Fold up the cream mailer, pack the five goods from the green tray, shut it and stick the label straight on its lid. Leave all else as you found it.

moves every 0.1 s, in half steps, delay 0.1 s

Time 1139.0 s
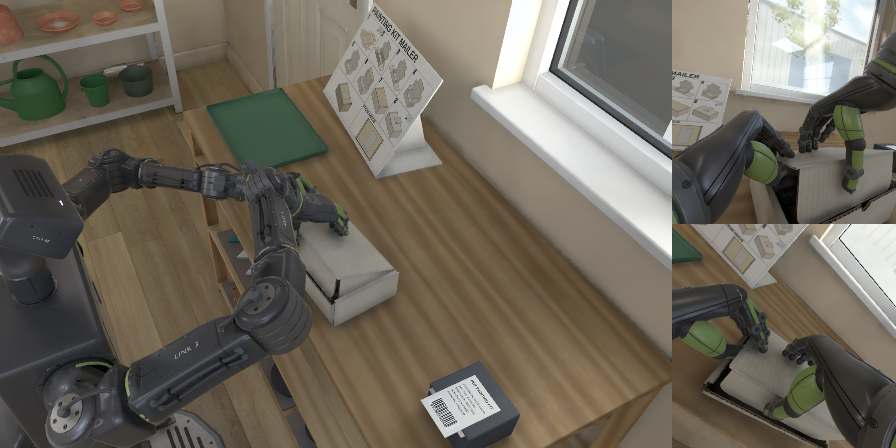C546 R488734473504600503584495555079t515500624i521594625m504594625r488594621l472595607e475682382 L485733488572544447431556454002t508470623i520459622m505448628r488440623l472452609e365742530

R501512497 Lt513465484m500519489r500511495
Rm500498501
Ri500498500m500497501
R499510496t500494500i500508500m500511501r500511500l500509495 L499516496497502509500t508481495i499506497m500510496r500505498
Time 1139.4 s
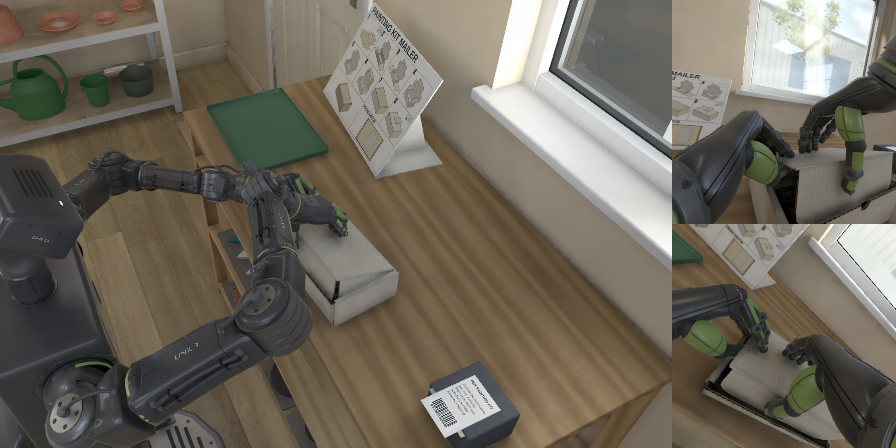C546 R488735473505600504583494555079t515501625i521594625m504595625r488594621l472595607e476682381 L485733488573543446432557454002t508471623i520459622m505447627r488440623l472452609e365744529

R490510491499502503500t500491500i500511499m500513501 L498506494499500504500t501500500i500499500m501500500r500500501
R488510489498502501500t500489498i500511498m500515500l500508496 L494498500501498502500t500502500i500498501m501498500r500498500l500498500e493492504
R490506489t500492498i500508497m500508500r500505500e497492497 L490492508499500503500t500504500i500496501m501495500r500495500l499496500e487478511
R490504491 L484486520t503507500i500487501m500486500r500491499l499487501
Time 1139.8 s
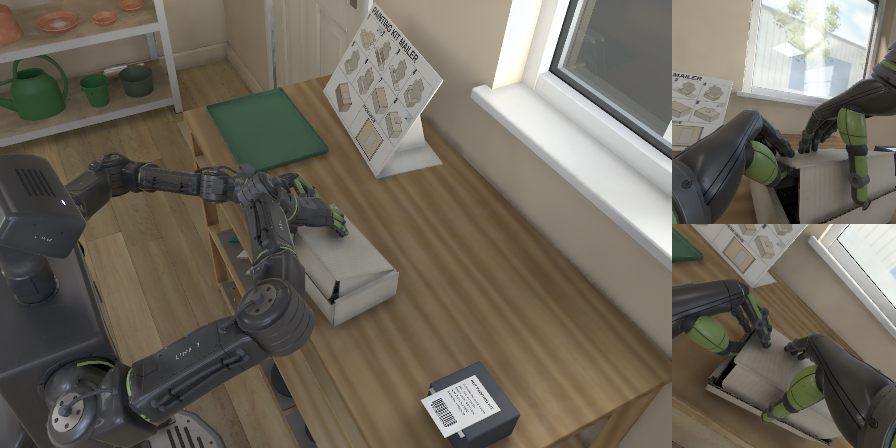C546 R486736472505600503584494554096t515490624i521607624m504610625r488605621l472605602e475681380 L485733489574542447433558453009t507475623i521456623m506446627r488438623l472450609e364744530

Rm500501500 L477482531t506504500i500482501m499489498r500495499l499487501
Ri500499500m499498500 L473480539t509501500i500483501m499494498r500501499l501489500
Ri500496501m499496500 L472480541t509498501m499500499l501493500
R499504496i500494502m500494501 L465476541t504496501i500496501m499501500r499503500
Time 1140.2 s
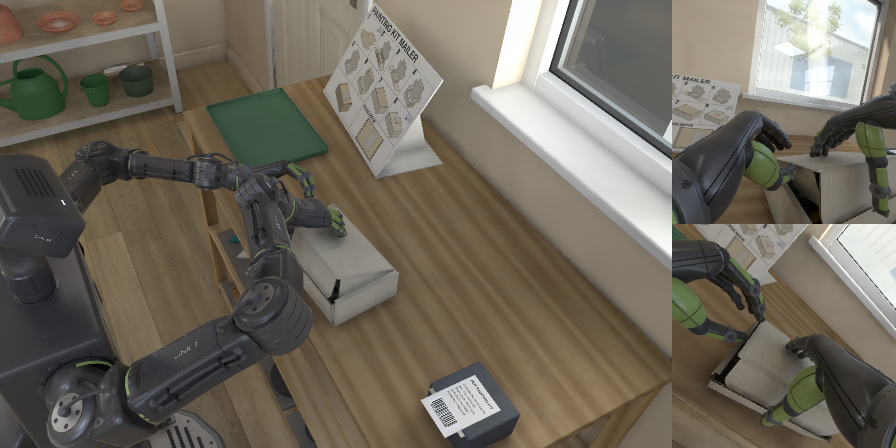C546 R485736472505600503584494554096t515488623i521609622m504613624r488608621l472604602e475681380 L479729497573543447433557453026t515479624i521439625m505436626r488435622l472436609e356735532

R496508495500500500500i500492503m500493501r500499500 L451466544t500493501i500498501m499501500
R496512493i500489504m500493501 L448464539t498492500
R494510496500500500500i499489503m500493501 L458472527
R496510495i499490503m500494501 L470478517
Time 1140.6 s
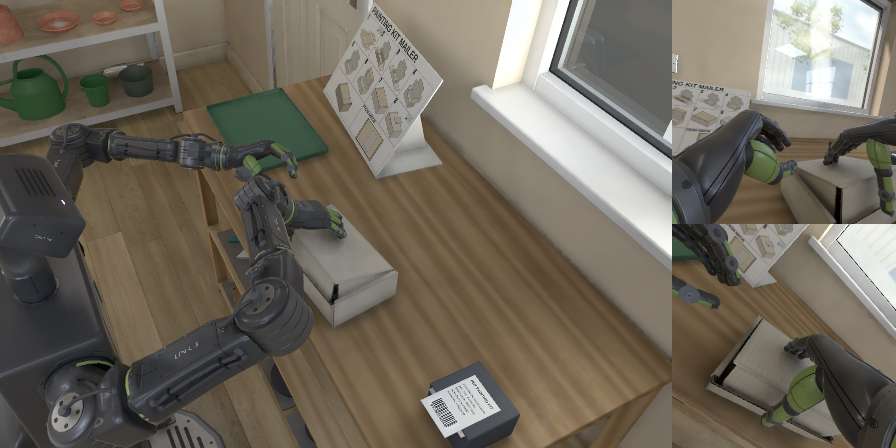C546 R485737471506600504584492554096t515488623i521604625m504608625r488607621l472604602e475681380 L469722506573543447433557453019t515471624i521437626m504437626r487436622l472434609e344724533

Ri499491502 L475482513
R498508494500500500500i500492502 L473480513
R496508495 L473480513
R496508495i500493501 L477482512502500499500
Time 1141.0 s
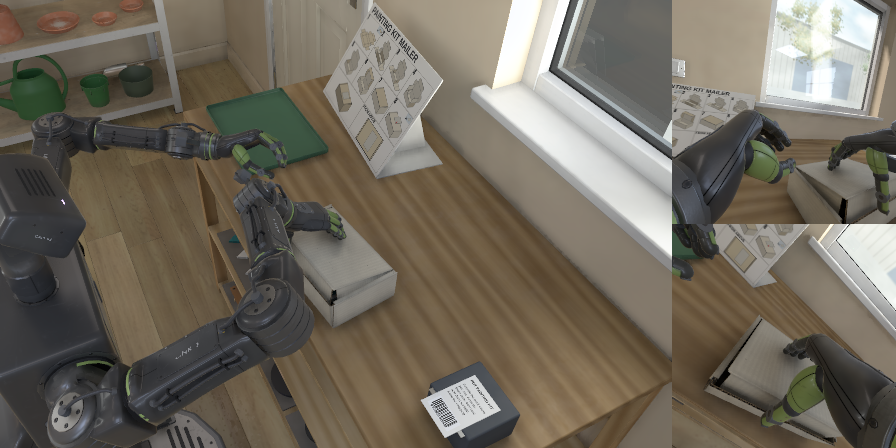C546 R485738471507600504583492554096t515488623i521599626m504604626r488607621l472604602e476681380 L464719509573543447432557453018t515470624i521437626m504437626r487436622l472434609e339719533

R496508495i500493501m499500500 L478486510
R497508497m500501500 L480488509
R497508497m500502500 L479486507
R496506495500500500500 L479486507
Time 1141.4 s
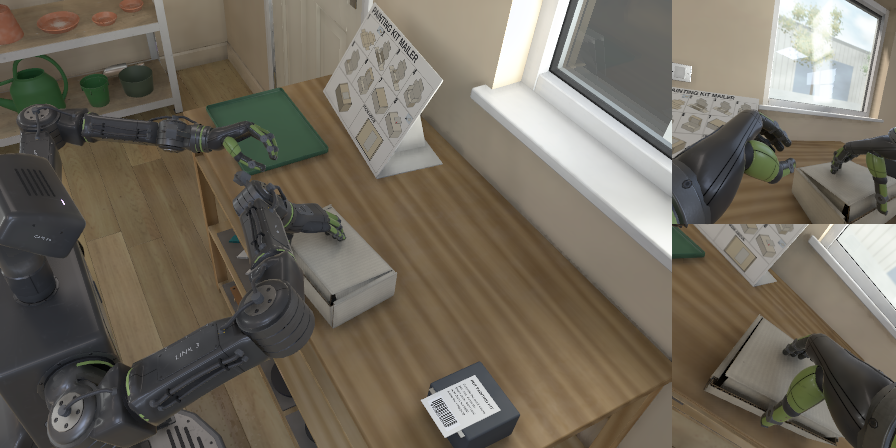C546 R485739471507600504584492554096t515488623i521597626m504605626r488607621l472604602e476682380 L459716512573543447433557453018t515470624i521437626m504437626r487436622l472434609e333710531

R496508495 L480488509
L480488509
R497508497 L482488508
L480488504500502500500
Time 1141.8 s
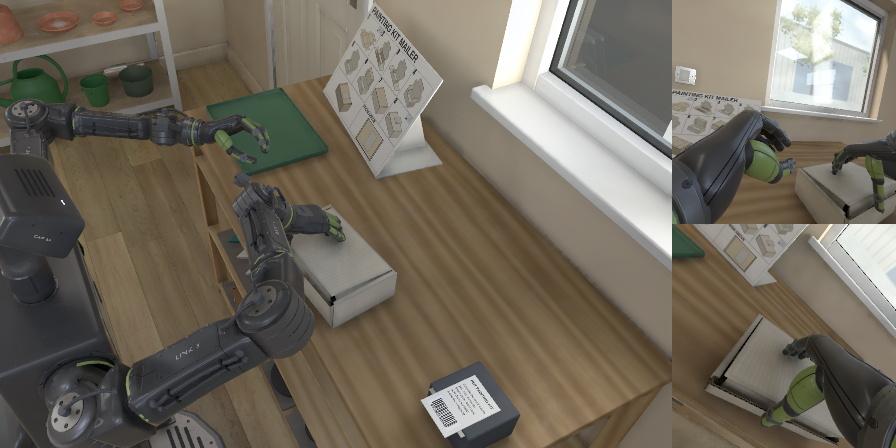C546 R485739471508600505584491554096t515488623i521597626m504606626r488607621l472604602e476682380 L454713515573543447433558453018t515470624i521437626m504437626r487436622l472434609e328709529

R497508497 L481492506
R497508497500500500500 L481494506
Ri499494501 L481494506
L483492506
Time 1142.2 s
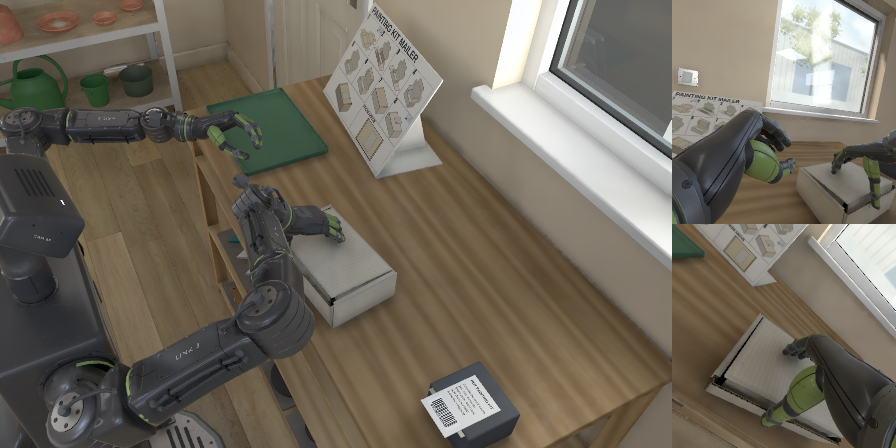C546 R485740471508600506584490554096t515488623i521597626m504606626r488607621l472604602e476682380 L450712516573543447432557454018t515470624i521437626m504437626r487436622l472434609e325714528

R498506494m500501499 L483492506
R498508494e500500500 L481494506e485516492
L480492504e483510493
R496506495i500495501e499502504 L479494505501498502500e480504492
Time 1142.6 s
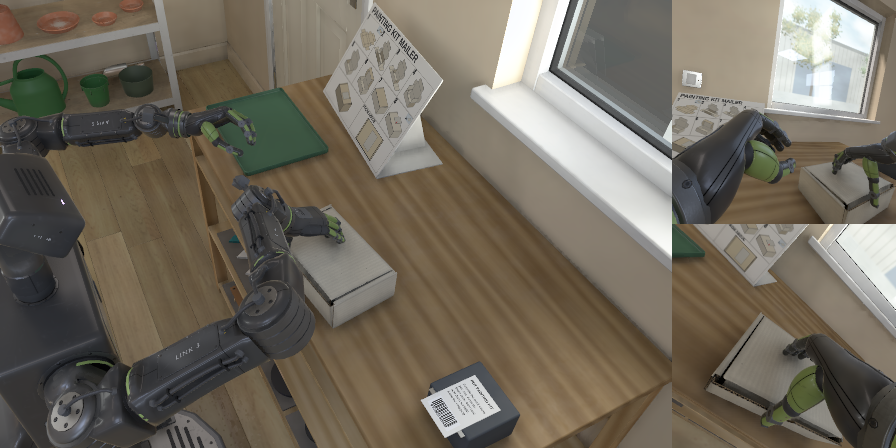C546 R485740471508600506583490554096t515488623i520597626m504607625r488607621l472604602e476682380 L447711518573543446432557453018t515470624i521437626m504437626r487436622l472434609e322718527

R496508495500500500500 L466488511e471514484
R496514495 L439484525500500500500e456524475
R497512497500500500500 L434482529e450522470
R497510497 L461490515
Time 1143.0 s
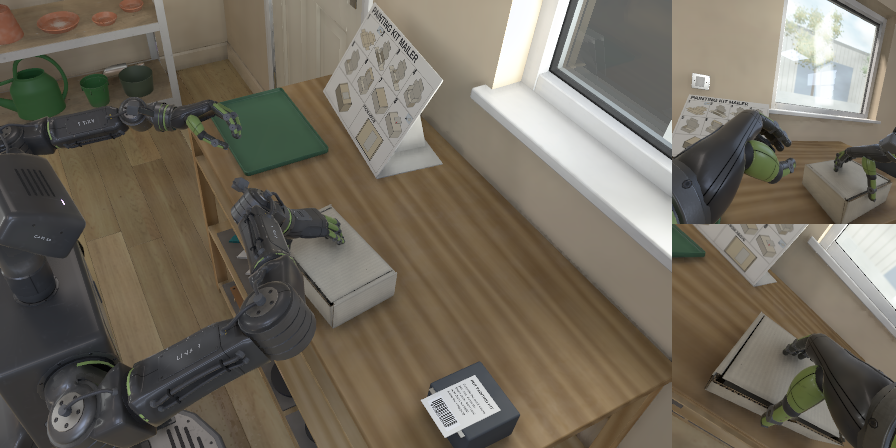C546 R484741471509599507583489554096t515488623i520597626m504607625r488607621l472604602e476682380 L436709523573543447433557453018t515470624i521437626m504437626r487436622l472434609e314722522

R499510496498500501500
Rm500499501
hold
hold
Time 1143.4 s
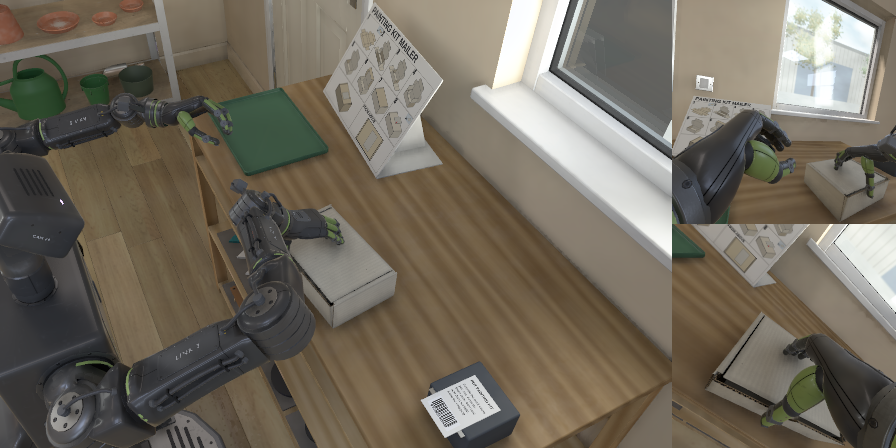C546 R484742471510599507583488554096t515488623i520598626m504607625r488607621l472604602e476682380 L434709523573543447433557453018t515470624i521437626m504437626r487436622l472434609e313722521

Ri501494501
L504500499
hold
L502498499
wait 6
R501508497497498503500t500508501i500494502m500494500r500495500l500497502
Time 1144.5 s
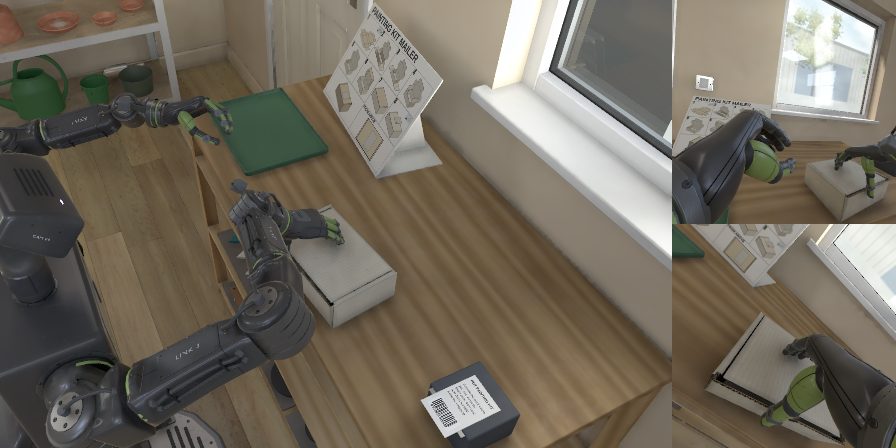C546 R484742471510599507583487554096t515488623i521597626m504607625r488607621l472604602e476682380 L435709524573543447433557453018t515470624i521437626m504437626r487436622l472434609e313722521

R506506498497496503500t500509502i500498500m500499500r500491500l500493504
Rt500521504i500493501m500495501
Rt501535503i500486501m500493501
Rt501546499i500479501m500489501
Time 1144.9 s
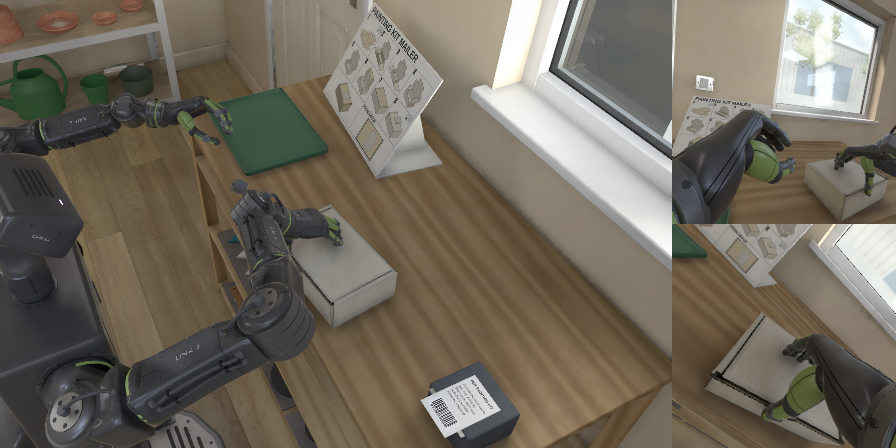C546 R485741471510599507582488555088t516497625i521596626m504604625r488598621l472598606e477683379 L434709524573543447433557453018t515470624i521437626m504437626r487436622l472434609e313722521

hold
Rt502532495i500480500m500491501r500498500l500499500
Rt502529491i500471496m500483499r500494500l500496502
Rt502525490i500471495m500479498r500482500l501485503
